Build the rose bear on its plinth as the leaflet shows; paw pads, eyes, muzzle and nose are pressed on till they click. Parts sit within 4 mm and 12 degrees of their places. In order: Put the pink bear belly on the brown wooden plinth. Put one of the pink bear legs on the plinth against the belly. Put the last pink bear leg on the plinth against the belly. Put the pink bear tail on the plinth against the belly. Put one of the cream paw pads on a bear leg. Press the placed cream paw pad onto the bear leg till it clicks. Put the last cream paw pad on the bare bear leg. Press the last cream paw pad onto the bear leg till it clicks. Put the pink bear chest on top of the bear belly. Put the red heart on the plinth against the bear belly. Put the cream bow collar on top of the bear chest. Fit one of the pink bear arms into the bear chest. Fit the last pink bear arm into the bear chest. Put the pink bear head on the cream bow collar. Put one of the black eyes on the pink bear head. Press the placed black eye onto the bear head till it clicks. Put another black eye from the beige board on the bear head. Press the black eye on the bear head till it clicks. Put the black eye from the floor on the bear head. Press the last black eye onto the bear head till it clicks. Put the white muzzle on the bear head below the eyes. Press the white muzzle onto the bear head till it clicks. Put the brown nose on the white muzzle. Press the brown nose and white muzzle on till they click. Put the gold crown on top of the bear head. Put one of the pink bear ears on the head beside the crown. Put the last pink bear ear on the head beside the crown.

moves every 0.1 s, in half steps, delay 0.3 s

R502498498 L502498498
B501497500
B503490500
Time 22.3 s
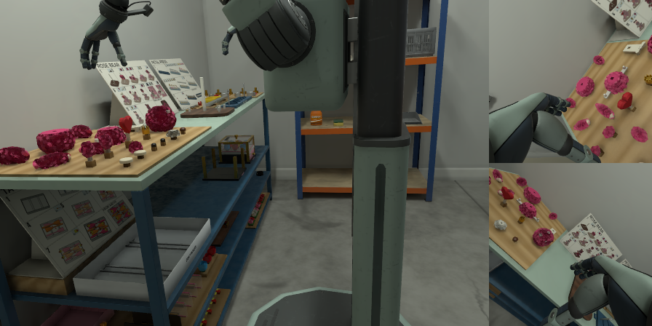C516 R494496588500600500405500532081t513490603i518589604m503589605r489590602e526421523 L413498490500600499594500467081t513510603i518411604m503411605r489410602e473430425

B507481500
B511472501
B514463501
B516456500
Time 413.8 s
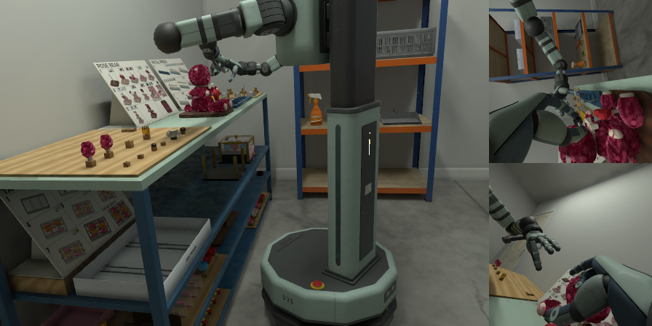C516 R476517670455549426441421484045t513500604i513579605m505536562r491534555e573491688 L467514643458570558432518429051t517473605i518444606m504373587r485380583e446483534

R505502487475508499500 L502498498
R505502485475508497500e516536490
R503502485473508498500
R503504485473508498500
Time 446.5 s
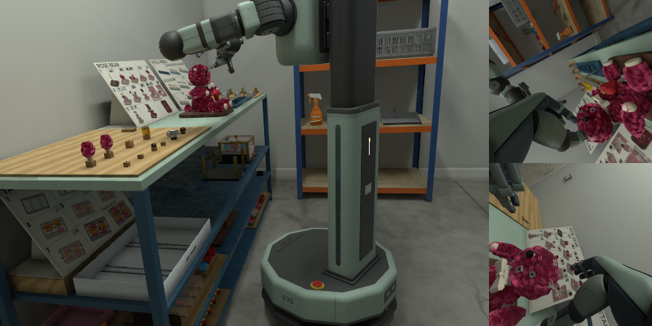C516 R457500687459591507418467454081t512490603i517589604m504589605r489590602e568456688 L468508646421539547451504413007t513476605i513449606m505464562r491466555e447488546

R485502505504498489500 L498504511503492512500t499495500i500505500e512392571
R484502503504498489500 L498506509504492509500t499495500e524416571
R482502502505496487500 L498508511502492510500t500495500e533432575
R474504504507496484500 L495508515503490514500t500495500i500501500e545438582
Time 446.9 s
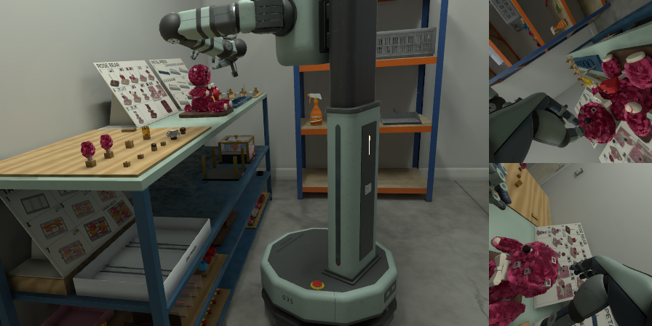C516 R452500688469595510416478450081t512490603i517589604m504589605r489590602e556452681 L469509649415531543455502411000t513470605i514455606m505464562r491466555e446475557

R473508506508496482500 L496510521505490515500t501492497i501507497e550456579
R473516498509496484500e413550419 L500514527506488517500t502482492i503517492m500500498r500500498e546486568
R475528489508496488500e434570435 L499514531506486519500t504473486i506527485m500500497e537508557
R486540483504498491500e461562463 L499510533506486519500t504470484i506529482r500500497e526522545
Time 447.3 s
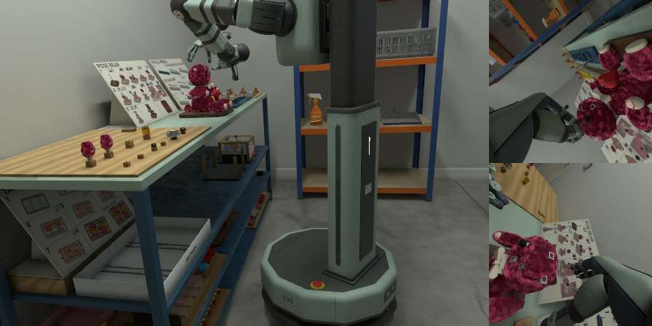C516 R447502690480597513416490447081t512490603i517589604m504589605r489590602e543452671 L468510653410521538461500408000t512467605i514457605m505464562r491466555e454456574

R494544481e490530490 L501510531503488516500t506472484m500500497e518528535
R499538486e501512504 L501508522503492512500t506486495i502512494m500500497r500500498e513526524
R501528487500500502500 L501504516502494510500t506498500i500498501r500500498
R502518489 L500502510502496508500t506496499i500500501m500500498r500499498
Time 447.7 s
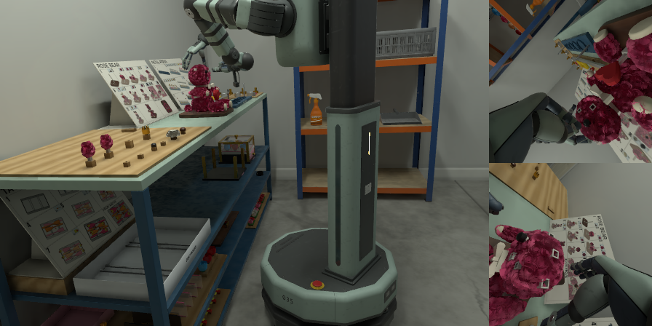C516 R442509688489598517417500444081t512490603i517589604m504589605r489590602e529464658 L467513660405507529470500404000t508456600i516470600m505463559r491466553e463455588

R503510493 L499502506501496504500t506499501i500497502
R505506495 L500502502500498502500t505496499i500501499m500500499
Lt506495498i501503498
Lt505504502i499494502m500501500r500500501
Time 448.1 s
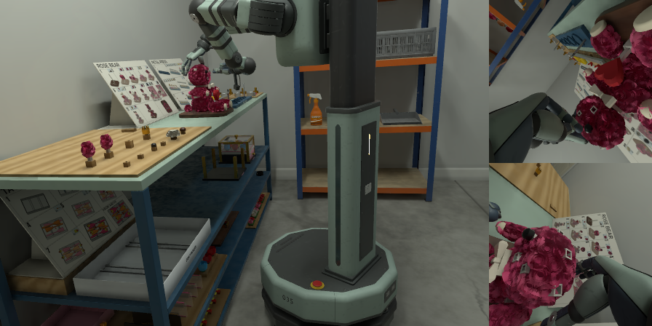C516 R441515686488598517417499444081t512490603i517589604m504589605r489590602e530465658 L466514663403500525475499403000t508455600i516469601m505463557r491466550e466458593

Lt508480488i504516488m500501501r500500502
L502498500m500500499r500500499
Lt508480488i503515489m500500498
Lt508484491i502511493m500500498
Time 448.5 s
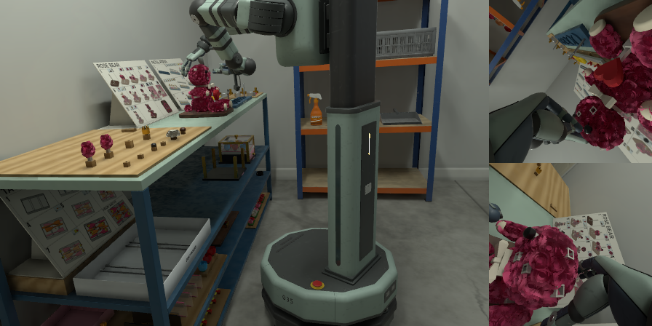C516 R441516686488598517417499444081t512490603i517589604m504589605r489590602e529466658 L466514664403500525475499403000t508457601i516469601m505463557r491465550e467459593

Li502509494m500500498r500499498
Lt506499501i499496503
Lt506496499i500501499
Lt506494498i501503498m500502499
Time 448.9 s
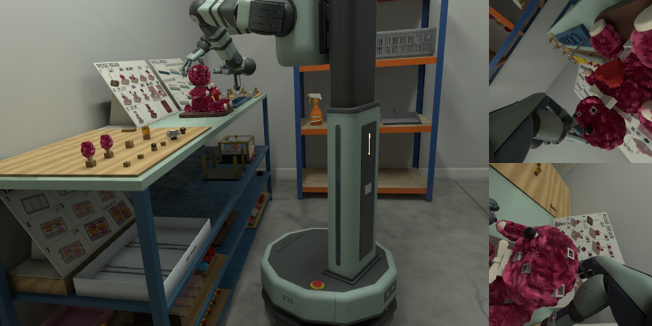C516 R441516686488598517417499444081t512490603i517589604m504589605r489590602e529466658 L466514664403500525475499403000t508452598i517474598m505461556r491465549e467459593

Lt506496499i501502499r500500501
Lt506499500i500498501m500502500
Lt505503502i498493504r500501502
Lt505507503i498490505m500501502r500501503
Lt505505503m500501503r500501503
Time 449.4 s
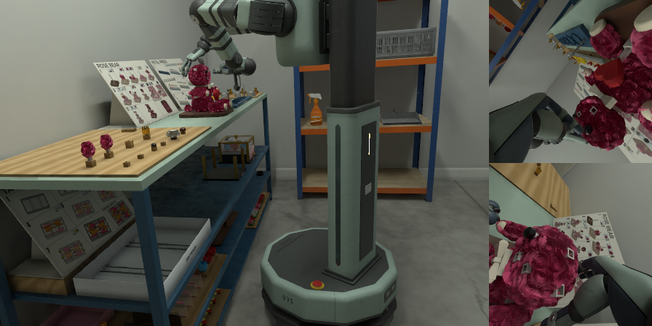C516 R441516686488598517417499444081t512490603i517589604m504589605r489590602e529466658 L466514664403500525475499403000t508454600i517472599m505462556r491464548e467459593

Lt505506503i498491504m500501504r500501503
Lt505507503i498490503r500501503
Lt506507503i498491504m500500503
Lm500500503r500500502
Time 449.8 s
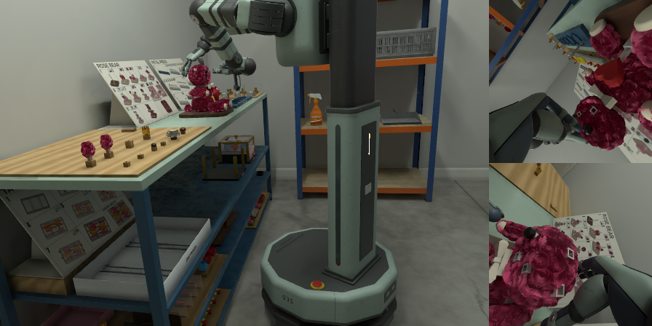C516 R441516686488598517417499444081t512490603i517589604m504589605r489590602e529466658 L466514664403500525475499403000t507457601i516468602m505463558r491465552e467459593

Lt509477487i504518488m500500498r500499498
Lt509477486r500500498
Lt509478487
Lt505509504i497487506m500500498r500500498
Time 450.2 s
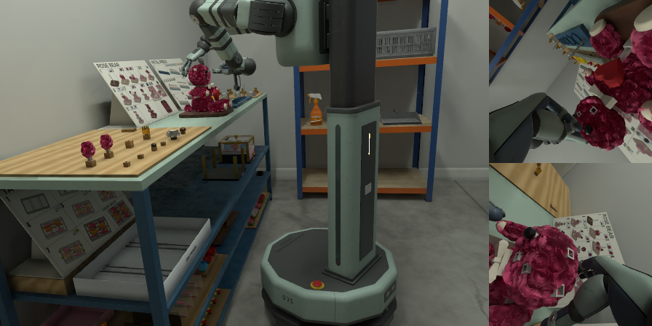C516 R441516686488598517417499444081t512490603i517589604m504589605r489590602e529466658 L466514664403500525475499403000t507458602i516467601m505463561r491466554e467459593

Lt505505503i498491505
Li499492504m500501499r500499499
Lt505502502i499495502m500501501r500500501
Lt505501501i499497501r500500502
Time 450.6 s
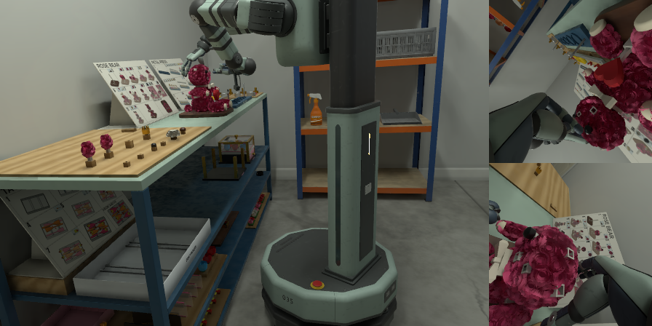C516 R441516686488598517417499444081t512490603i517589604m504589605r489590602e529466658 L466514664403500525475499403000t507456601i516469601m505462559r491466551e467459593

Lt508478487i504518487
Lm501500498r500499498
Li503516489r500500498
Lt508483491i502510493m500500498r500500498
Lt506505503i498490506r500500499
Lt505504503i498491505m500502499
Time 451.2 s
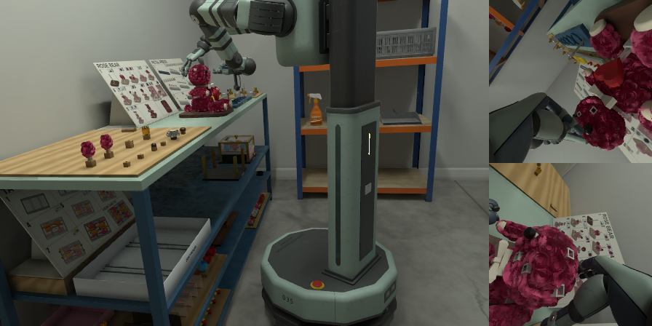C516 R441516686488598517417499444081t512490603i517589604m504589605r489590602e529466658 L466514664403500525475499403000t508452599i517475597m505462558r491465551e467459593

Lm500502500r500500501
Lt505499500i500499500
Lt505501501i499496501
Lt505506503i498491504m500501501r500500502
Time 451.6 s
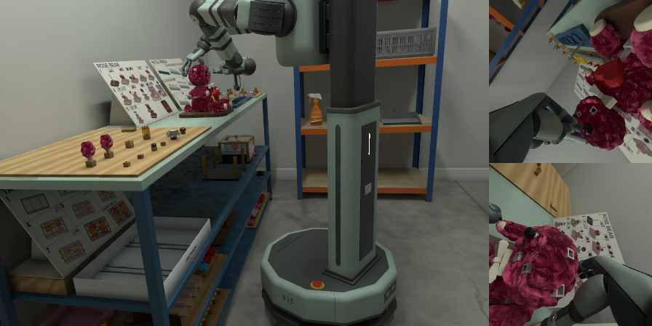C516 R441516686488598517417499444081t512490603i517589604m504589605r489590602e529466658 L466514664403500525475499403000t508456601i516468601m505463557r491465550e467459593

Lt509479488i504516489r500500501
Lt509478487i504517488m500500498r500500498
Lt505508503i498489504
Li497484507m500501500r500500499
Lt508482490i502512492m500501502r500500502
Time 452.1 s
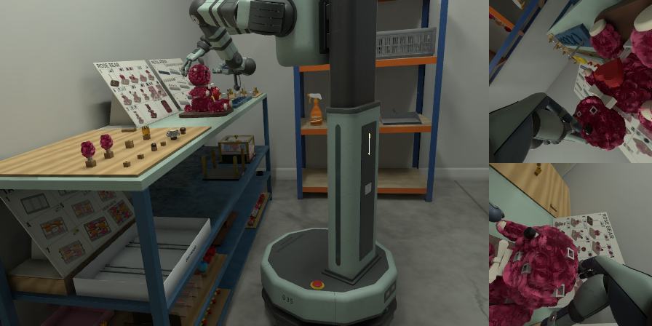C516 R441516686488598517417499444081t512490603i517589604m504589605r489590602e529466658 L466514664403500525475499403000t507456601i516469601m505463558r491465552e467459593

Lt509478487i504518488m500500499r500499500
Lm500500498r500499498
Lt505508504i498489505m500501500r500500499
Lt505504503i498491505r500501501
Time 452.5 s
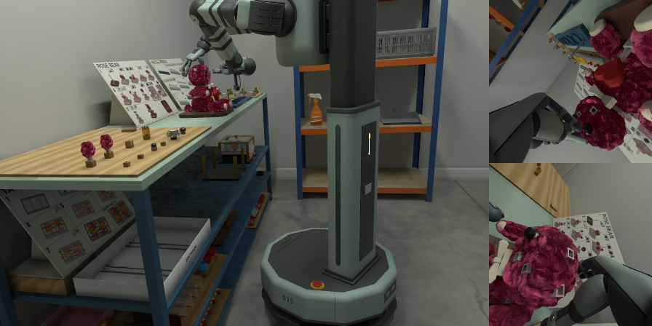C516 R441516686488598517417499444081t512490603i517589604m504589605r489590602e529466658 L466514664403500525475499403000t508456601i516469601m505463558r491465551e467459593

Lr500501502
Lt505507503i498490504m500501502r500501503
Lt505508503m500501503r500501503
Lm500500503r500500503
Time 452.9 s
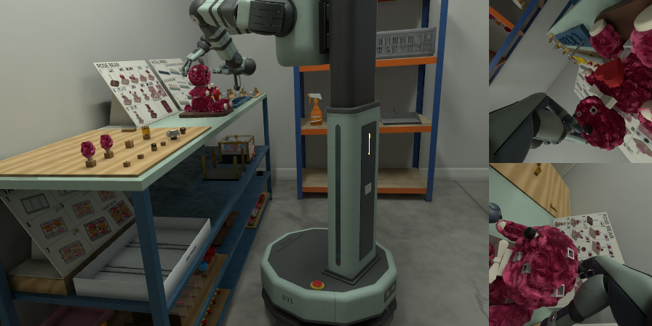C516 R441516686488598517417499444081t512490603i517589604m504589605r489590602e529466658 L466514664403500525475499403000t507457601i516468601m505463557r491465550e467459593

Lm500500503
Lt506505503i499492503r500500502
Li499493503m500500502
Lt506507503i499491503
hold
